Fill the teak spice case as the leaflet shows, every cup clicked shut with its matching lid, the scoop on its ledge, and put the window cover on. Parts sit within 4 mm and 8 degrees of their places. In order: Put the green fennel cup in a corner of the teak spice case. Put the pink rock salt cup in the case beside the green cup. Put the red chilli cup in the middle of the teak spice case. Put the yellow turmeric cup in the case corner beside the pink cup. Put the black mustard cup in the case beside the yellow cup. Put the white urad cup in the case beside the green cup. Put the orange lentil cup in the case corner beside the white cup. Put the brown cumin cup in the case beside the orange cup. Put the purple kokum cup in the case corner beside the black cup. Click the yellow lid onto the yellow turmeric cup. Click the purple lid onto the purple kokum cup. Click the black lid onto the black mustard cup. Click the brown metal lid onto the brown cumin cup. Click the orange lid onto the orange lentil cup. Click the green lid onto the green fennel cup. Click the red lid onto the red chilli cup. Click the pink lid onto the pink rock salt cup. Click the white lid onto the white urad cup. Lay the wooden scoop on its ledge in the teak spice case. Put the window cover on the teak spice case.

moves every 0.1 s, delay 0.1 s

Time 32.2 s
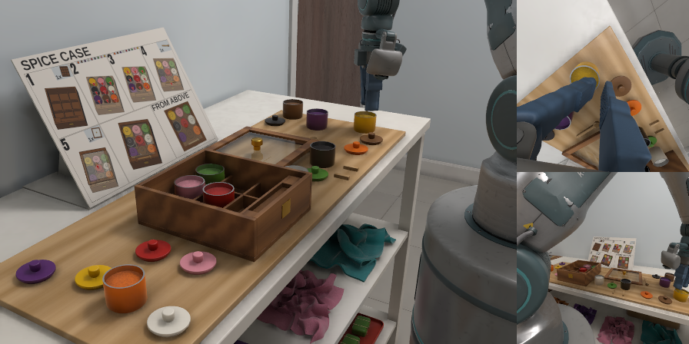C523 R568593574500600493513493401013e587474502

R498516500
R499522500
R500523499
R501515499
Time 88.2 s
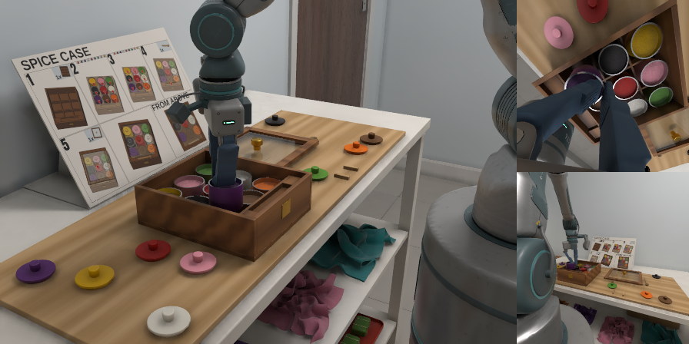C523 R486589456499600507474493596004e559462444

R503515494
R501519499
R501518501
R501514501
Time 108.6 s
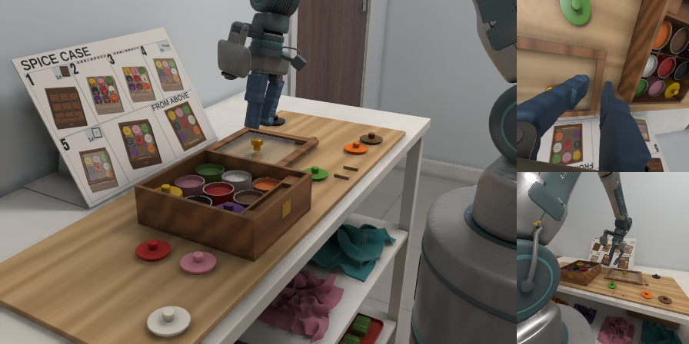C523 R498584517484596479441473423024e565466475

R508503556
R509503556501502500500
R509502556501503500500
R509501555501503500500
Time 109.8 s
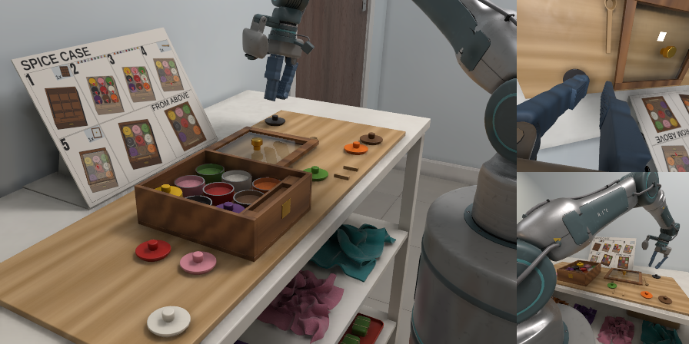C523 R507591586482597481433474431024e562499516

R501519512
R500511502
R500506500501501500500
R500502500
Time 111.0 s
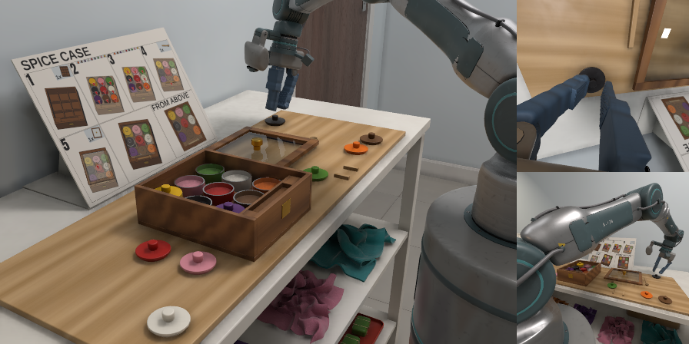C523 R508599592482597482431475432024e561510522

hold
hold
hold
R501505500
R501512502
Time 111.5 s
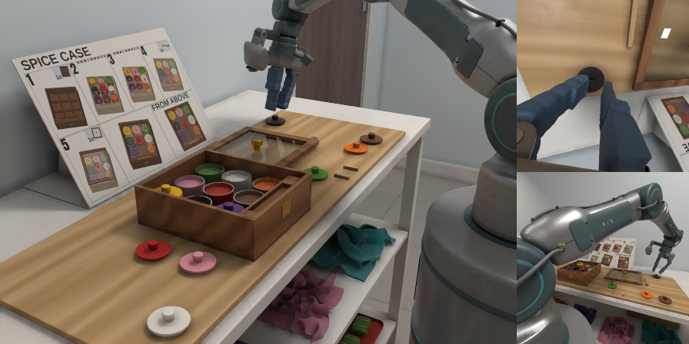C523 R507599591482597482431475432024e561510521

R500517502
R500517500
R500512498
R500506498
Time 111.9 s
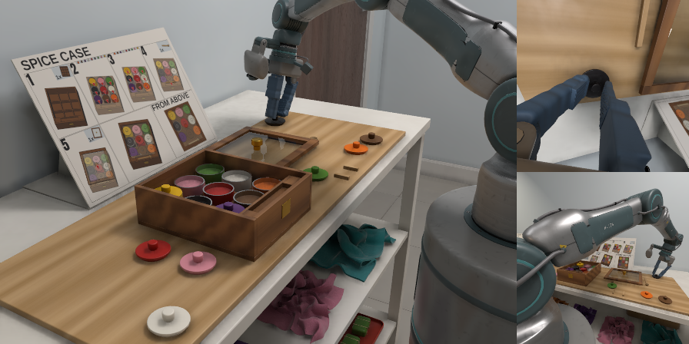C523 R507605592482597482431474432024e561514523

R500503498
hold
hold
R500502498500500501485
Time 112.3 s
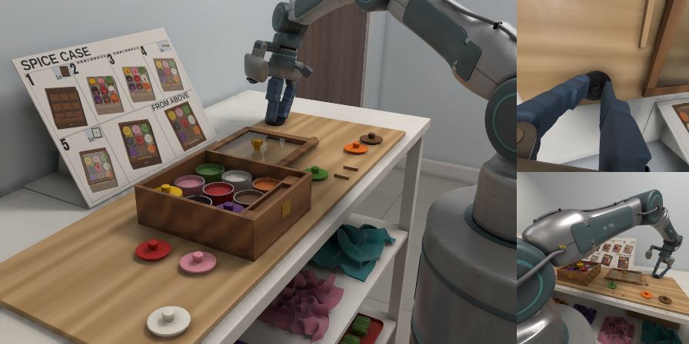C523 R507606592482597483431475432023e561514523

hold
hold
hold
R500501498
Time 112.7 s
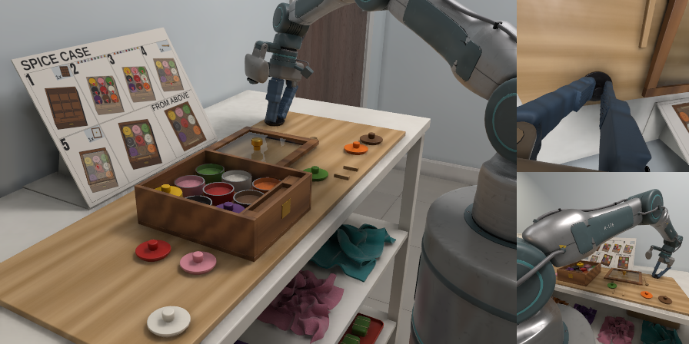C523 R507606592482597482432475432014e561514523

hold
hold
R500500497
R500492497
R499479495500499499500
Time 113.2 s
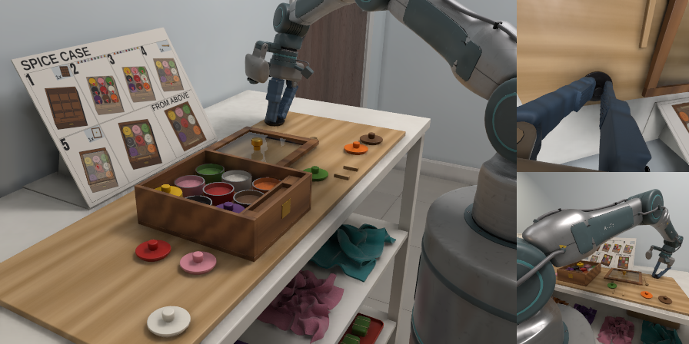C523 R508606593481597482432474432014e561514523

R497467487500498500500
R494462471500498500500
R491467456500497500500
R488477446500497499500
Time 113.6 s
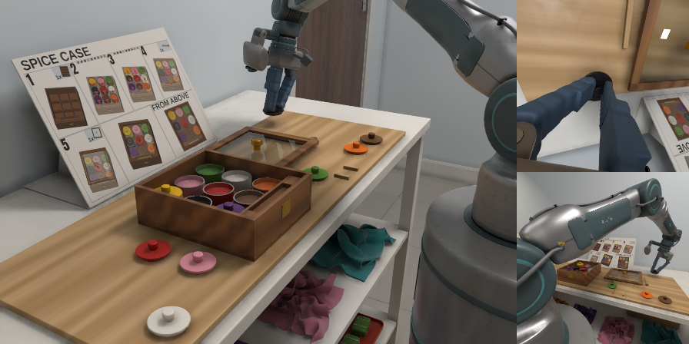C523 R507598589482597482433474431014e561505518

R486487442499497500500
R485491442499497500500
R486492442499497500500
R486492442499497500500
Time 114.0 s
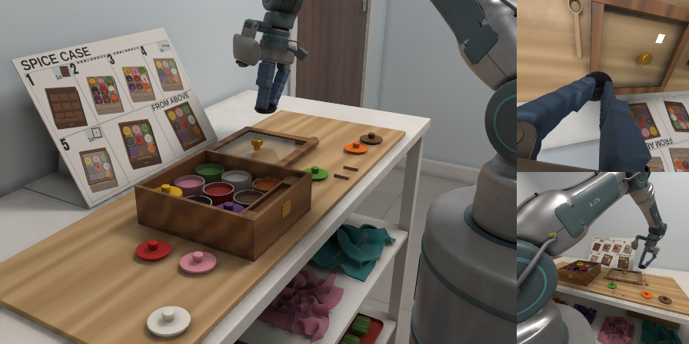C523 R501590565483597482436475428014e561488504

R486492441499497500500
R486492441500497500500
R486492442500497500500
R486491443499497500500
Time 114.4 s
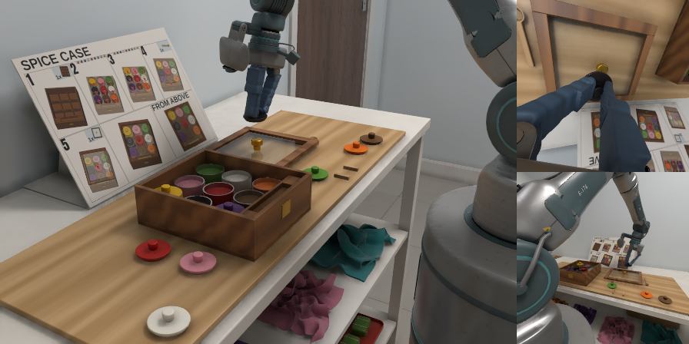C523 R496587544483597481438475425014e560477491

R486491443499497500500
R486491443499497500500
R486491443499497500500
R486491444499497500500
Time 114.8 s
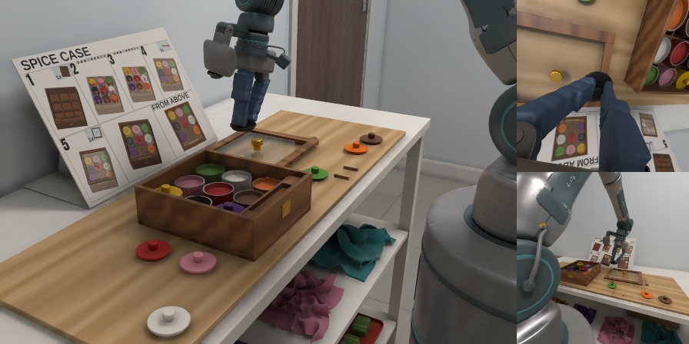C523 R489584517485597480442475423014e560470478

R486492444499497501500
R486492443499497501500
R486491443500497500500
R486490443500497500500
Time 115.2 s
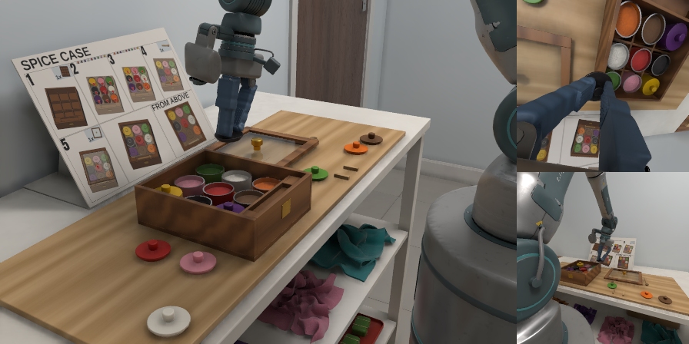C523 R484581494485597479445475420014e560465466

R487491443499497500500
R487492443499497501500
R487498444499497501500
R488506446499497501500
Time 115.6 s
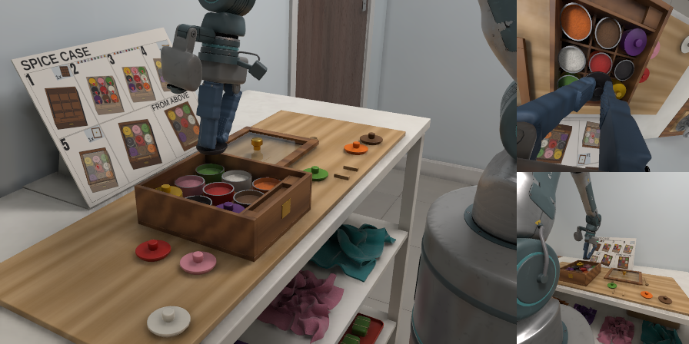C523 R478578471486597479448475418014e561462456

R491514458
R495518476499498500500
R499516491
R500511498
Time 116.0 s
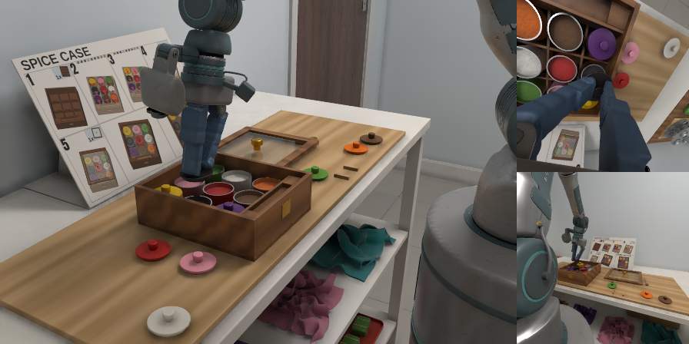C523 R474583453487597479451475416014e557464450

R501504499
hold
hold
hold
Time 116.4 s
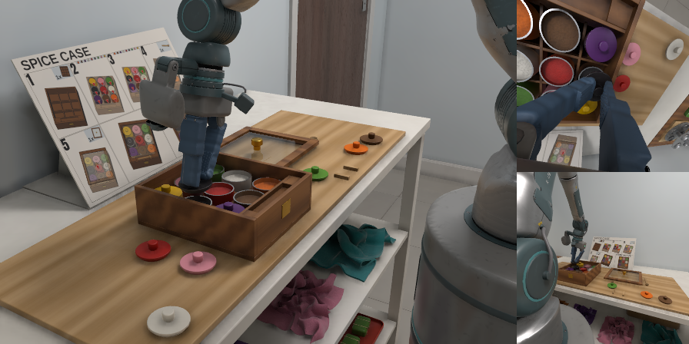C523 R474586452487597478452474416014e555465451

hold
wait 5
R502499502
hold
hold
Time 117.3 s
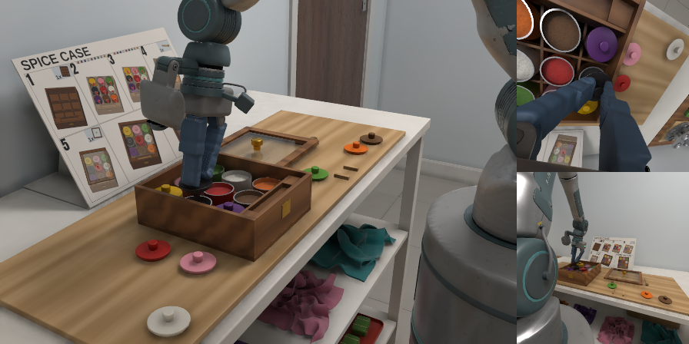C523 R474586453487597478452474416014e555465451

hold
R501503501
R501509503
R501513502
R501514501
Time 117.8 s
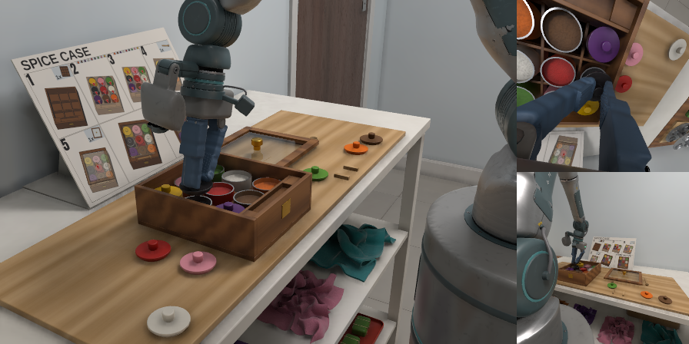C523 R474588453487597478452474416014e554465451

R501512499
R501510499
R501510499
R502510500
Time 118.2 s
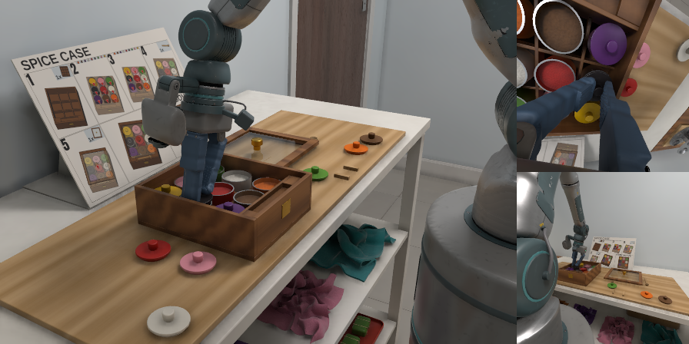C523 R474594453487597478452474416014e551467452

R502508500
R502505500
R502494500
R502482500
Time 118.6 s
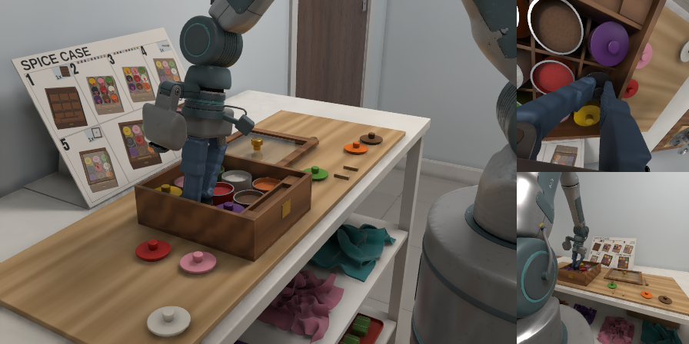C523 R473595453486597478452474416014e549468452

R502480500
hold
hold
hold
